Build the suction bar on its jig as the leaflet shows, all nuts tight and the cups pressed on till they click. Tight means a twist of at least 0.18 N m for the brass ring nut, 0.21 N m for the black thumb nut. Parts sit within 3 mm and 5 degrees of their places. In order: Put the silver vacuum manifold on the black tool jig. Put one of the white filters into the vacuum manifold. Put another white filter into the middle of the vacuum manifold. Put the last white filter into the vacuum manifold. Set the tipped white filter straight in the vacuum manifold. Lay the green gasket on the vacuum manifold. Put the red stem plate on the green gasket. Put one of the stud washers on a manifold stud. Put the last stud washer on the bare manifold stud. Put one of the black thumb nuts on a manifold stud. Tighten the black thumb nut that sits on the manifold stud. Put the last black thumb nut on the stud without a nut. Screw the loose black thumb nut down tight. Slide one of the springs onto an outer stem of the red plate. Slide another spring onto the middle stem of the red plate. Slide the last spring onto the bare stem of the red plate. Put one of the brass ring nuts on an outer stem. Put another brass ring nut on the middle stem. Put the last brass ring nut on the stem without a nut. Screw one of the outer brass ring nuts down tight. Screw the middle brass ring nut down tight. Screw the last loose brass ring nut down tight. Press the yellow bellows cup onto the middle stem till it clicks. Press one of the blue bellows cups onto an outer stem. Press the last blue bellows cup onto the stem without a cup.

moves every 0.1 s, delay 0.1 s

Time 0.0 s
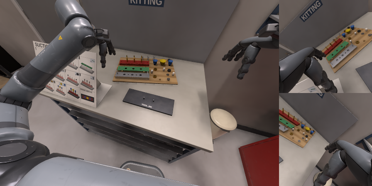C550 R590555336500600501517499598096t517487622i529606624m506607625r482607621e623526229 L457567367499600500483500402096t517513622i529394623m506393625r482393621e391566296 E510550

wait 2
Lr501511502
Lr504542495
Lr505563468
Lr504552450
Lr501525456
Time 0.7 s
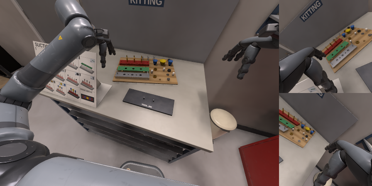C550 R590555336500600501517499598096t517487622i529606624m506607625r482607621e623526229 L457567367499600500483500402096t517513622i529394623m506393625r486436614e391566296 E510550

hold
Lr500501493
Lr500499495
R500498500 L500498500
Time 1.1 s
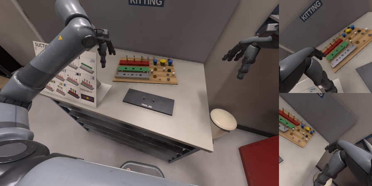C550 R590555336500600501517499598096t517487622i529606624m506607625r482607621e623526229 L457567367499600500483500402096t517513622i529394623m506393625r487461571e391566296 E510550

R500493500e500493500 L500493500e500493500
R500486500e500485500 L500486500e500486500
R500480499e500480500 L500480499e500480500
R500475499e500479501 L500476499e500478501
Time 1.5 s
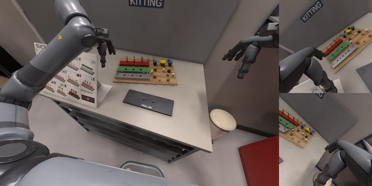C550 R590555336500600501517499598096t517487622i529606624m506607625r482607621e623525229 L457567367499600500483500402096t517513622i529394623m506393625r487460567e391565296 E510550

R500474500e500480502 L500474500e501477502
R500477500e500481501 L500477500e501479501
R500480500e500480500 L500480500e500480500
R500480500e500479500 L500480500e500480500
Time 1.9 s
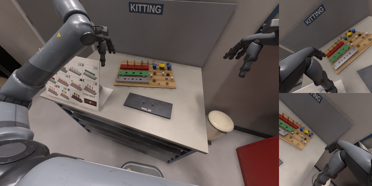C550 R590553336500600501517499598096t517487622i529606624m506607625r482607621e623526230 L457565367499600500483500402096t517513622i529394623m506393625r487460567e391566297 E510550

R500480500e500479500 L500480500e500480500
R500480500e500479500 L500480500e500480500
R500479500e500480500 L500479500e500479500
R500480500e500480500 L500480500e500480500
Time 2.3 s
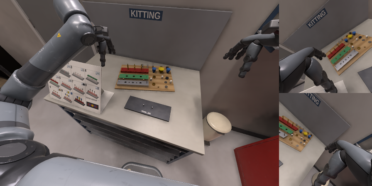C550 R590554336500600501517499598096t517487622i529606624m506607625r482607621e623526230 L457565368499600500483500402096t517513622i529394623m506393625r487460567e391566297 E510550

R500481500e500480500 L500480500e500480499
R500480500e500479500 L500480500e499479499
R500482500e500478499 L500482500e499480499
R500487500e500480498 L500487499e499484498
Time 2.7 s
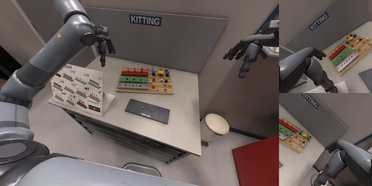C550 R590554336500600501517499598096t517487622i529606624m506607625r482607621e623525230 L457566368499600500483500402096t517513622i529394623m506393625r487460567e391565297 E510550

R499494500 L500494499e499492498
hold
R500500500
hold
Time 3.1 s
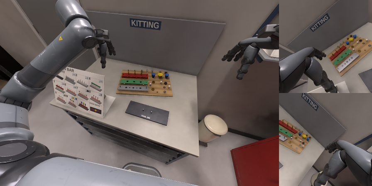C550 R590556336500600501517499598096t517487622i529606623m506607625r482607621e623526230 L457567367499600500483500402096t517513622i529394623m506393625r487460567e391567296 E510550

hold
R500499499 L505504506t500498501i500501501m500502500
L511511512500499500500t500493502i499507501m500507500
L516524517500498499500t500489502i499511501m500512500
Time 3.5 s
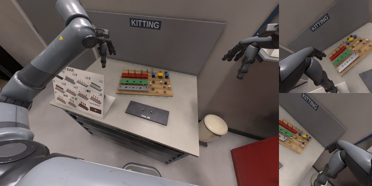C550 R590555336500600501517499598096t517487622i529606623m506607625r482607621e623526230 L458568369499600500483500402096t517513622i529394624m506393625r487460567e392567297 E510550

L518535520500498499500t500490501i499514501m500512500
L518543520500498500500t500488500i499512500m500512500
L517546518501498500500t500491500i500504500m500505500
L517547517501498500500t500497500i500503500m500505500
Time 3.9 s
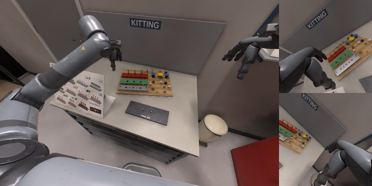C550 R590555336500600501517499598096t517487622i529606623m506607625r482607621e622526229 L465582376500600499485499401074t517500624i528410625m506407625r487460567e397572300 E510550

L516548516500497500500t500498500m500502500
L516548517t500489500i499507500m500506500r500500498
L516548517501498499500t500499500i500500499m500501500r500500499
L516548517501498499500t500489500i500505500m500507500r500500498
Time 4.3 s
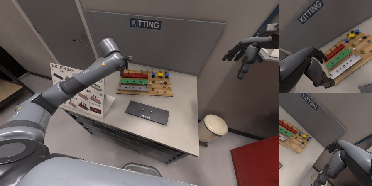C550 R590555336500600501517499598096t517487622i529606623m506607625r482607621e623526229 L472602384499600499489499401063t517493624i527414625m506412625r487460567e404579302 E510550

L515549516501498500500t500504500i500498500m500499500r500500501
L514549515501498500500
L513549513i500497500e518513502
L512549512501498499500e518512501
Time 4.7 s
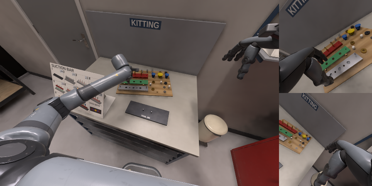C550 R590555336500600501517499598096t517487622i529606623m506607625r482607621e623526229 L479624391499600500491500400060t517491624i527415625m506414625r487460566e413587303 E510550

L510546511
L507537508
L504526505
L501513502
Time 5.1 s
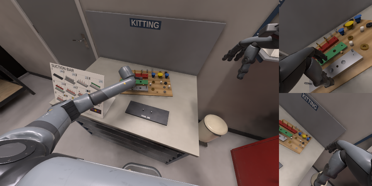C550 R590555336500600501517499598096t517487622i529606623m506607625r482607621e622526229 L483643395500600500493500400063t517493624i527413625m506413625r487460567e420592303 E510550

L500504500
hold
hold
hold
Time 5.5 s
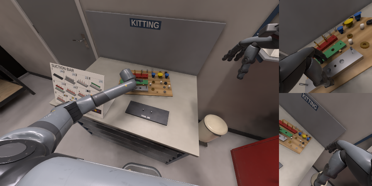C550 R590555336500600501517499598096t517487622i529606623m506607625r482607621e623526229 L484646396500600500493500400063t517493624i527413625m506413625r487460567e422593303 E510550

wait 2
L499502500
L499505500499499501500
L499510499
L500514500
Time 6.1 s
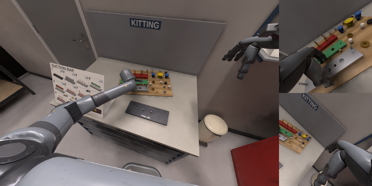C550 R590555336500600501517499598096t517487622i529606623m506607625r482607621e623526229 L484648396499600500494500400063t517493624i527413625m506413625r487460567e423593303 E510550

L500516500
L500514500
L500509500
hold
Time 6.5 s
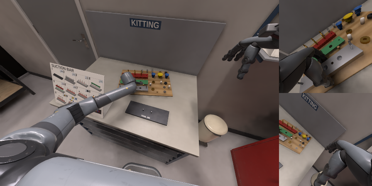C550 R590555336500600501517499598096t517487622i529606623m506607625r482607621e622526229 L483654396499600499494499400063t517493624i527413625m506413625r487460567e424595303 E510550

hold
Lt500499499i500503500m500503500
Lt500497499i500505500m500505500
Lt500496500
Lt500494500i500505500m500505500
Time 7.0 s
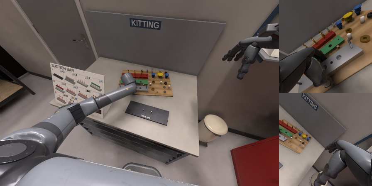C550 R590555336500600501517499598096t517487622i529606623m506607625r482607621e623526229 L484654396499600500494500400060t517492623i527416625m506415624r487460567e424595303 E510550

Li500505500m500505500
Lt500496500i500505500m500505500
Lt500496500i500501500m500500501
Lt500496500i500499500m500499500
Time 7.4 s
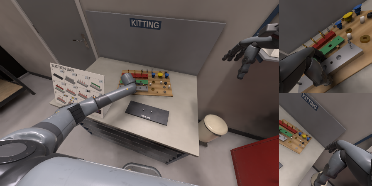C550 R590555336500600501517499598096t517487622i529606623m506607625r482607621e622526229 L483654396499600500494500400050t517487623i527420625m506420624r487460567e424595303 E510550

Lt500496500i500499500
Lt500501500i500501500m500501500
Lt501486498i499509499m500509498r500500499
Lt502471492i499518497m500517496r500500497
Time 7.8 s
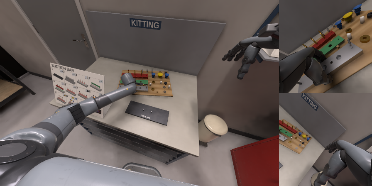C550 R590555336500600501517499598096t517487622i529606623m506607625r482607621e623526229 L484654396499600500494500400048t517484624i527419625m506419624r487460567e424595303 E510550

Lt504459486i498522496m500522494
Lm500520494r500500497
Lt504459485i498523495m500522493r500500497
Lr500500497
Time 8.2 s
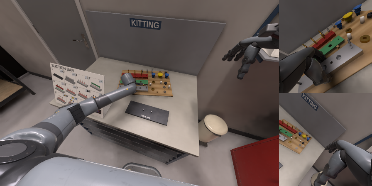C550 R590555336500600501517499598096t517487622i529606623m506607625r482607621e623526229 L484654396499600500494500400043t517481623i526421625m506421624r487460563e424595303 E510550

Lr500500497
L499499500
L499494499r500499497
L500489498500501500500
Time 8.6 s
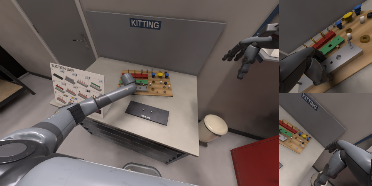C550 R590555336500600501517499598096t517487622i529606623m506607625r482607621e622526229 L483654396499600499494499400043t516481623i526421625m506421624r487459559e424595302 E510550

L504484494501502500500
L508483486501502500500r500499498
L513482474500504500500e488500495
L518481465500505500500e487501493
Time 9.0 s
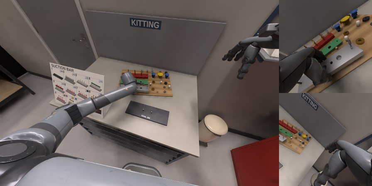C550 R590555336500600501517499598096t517487622i529606623m506607625r482607621e623526229 L486650391499600500491500400043t516481623i526422625m506421624r487458557e422595301 E510550

L521484460500506500500e489503491
L523488457500506500500e492506490
L523490456500506500500e494507490
L523492455500506500500e497507490
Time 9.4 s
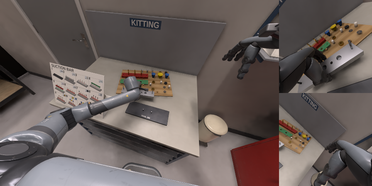C550 R590555336500600501517499598096t517487622i529606623m506607625r482607621e623526229 L495644374499600500482500402043t516481623i526422625m506421624r487458556e417596297 E510550

L523495455500506500500e499508490
L523498455500506500500e501509491
L522500457499506500500t506459485r500499500e502509491
L520502461499506500500e504508492
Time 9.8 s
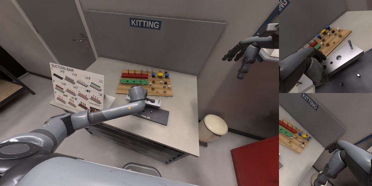C550 R590555336500600501517499598096t517487622i529606623m506607625r482607621e622526229 L506644352499600500473500404043t516481623i526422625m506421624r486458556e416601292 E510550

L516503469500505500500e504506494
L511503479500503500500e503505496
L505501489e501502498
L502499496
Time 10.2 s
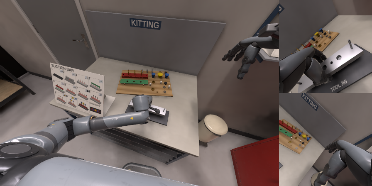C550 R590555336500600501517499598096t517487622i529606623m506607625r482607621e622526229 L511646343499600500468500405043t517481623i526422625m506421624r486457556e417603290 E510550

hold
L500498500500501500500
hold
hold
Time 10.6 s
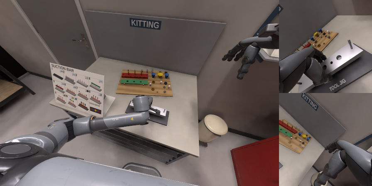C550 R590555336500600501517499598096t517487622i529606623m506607625r482607621e622526229 L511646343499600500467500406043t517481623i526422625m506421624r486457556e418604289 E510550

hold
L499502497499499499500
L499507495
L500507496499500500500
L501503498
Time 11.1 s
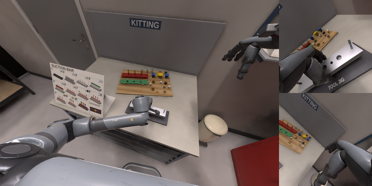C550 R590555336500600501517499598096t517487622i529606623m506607625r482607621e622526229 L511648342500600499468499405043t517481623i526422625m506421624r486457556e417604288 E510550

L500501499
L500500500
L499498501
L499498501
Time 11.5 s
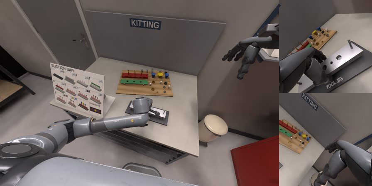C550 R590555336500600501517499598096t517487622i529606623m506607625r482607621e622526229 L511650341499600498468498405043t517481623i526422625m506421624r486457556e418605288 E510550

L499498499
hold
L500499499
L500500499
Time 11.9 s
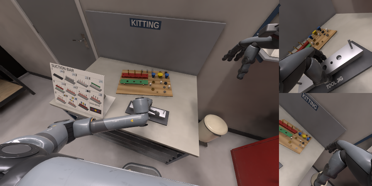C550 R590555336500600501517499598096t517487622i529606623m506607625r482607621e622526229 L511650342499600498468498405043t517481624i526422625m506421624r486457556e417605288 E510550

hold
hold
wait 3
Lt506459485m500522494
hold
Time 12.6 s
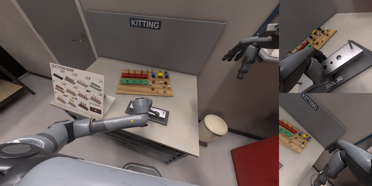C550 R590555336500600501517499598096t517487622i529606623m506607625r482607621e622526229 L511651341499600498468498405043t517481624i526422625m506421624r486457556e417605288 E510550

hold
L500497499
hold
hold
L500503499
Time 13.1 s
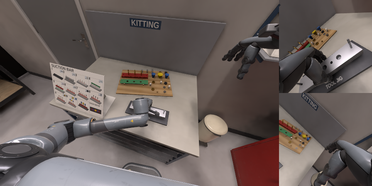C550 R590555336500600501517499598096t517487622i529606623m506607625r482607621e622526229 L511651341499600499468498405043t518481624i526422625m506421625r486457556e417605288 E510550

L500507499
L500505499
hold
hold
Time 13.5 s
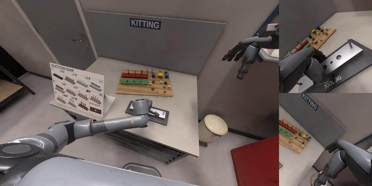C550 R590555336500600501517499598096t517487622i529606623m506607625r482607621e622526229 L511654341499600499468498405043t518482624i526422625m506422625r486457556e418605287 E510550

L500500499t504468490i499517497m500517495
Lt501489498i500506499m500506499
Lt500501500i500499500m500499500
Lt500501500i500499500m500499500
Lt500501500i500498500m500498500
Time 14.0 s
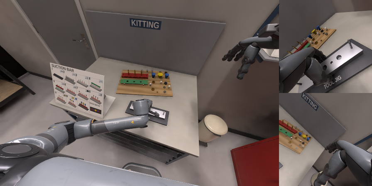C550 R590555336500600501517499598096t517487622i529606623m506607625r482607621e623526229 L511654342499600499468499405047t517484624i527420625m506420625r486457556e418605287 E510550

Lt500501500i500498500m500498500
Lt500506500i500495500m500495500r500501502
Lt500511500i501491500m500490500r500501505
Lt500508500i501493500m500492500r500501505
Li500498500r500501505
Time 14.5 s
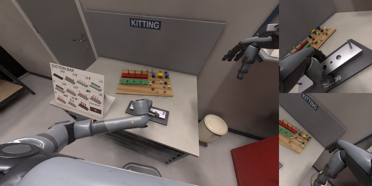C550 R590555336500600501517499598096t517487622i529606623m506607625r482607621e622526229 L511654341499600499468499405062t517491624i527412625m506413625r487458560e418606287 E510550

Li500502500m500497500r500501505
Lt500499500i500503500r500501504
Lr500501503
hold
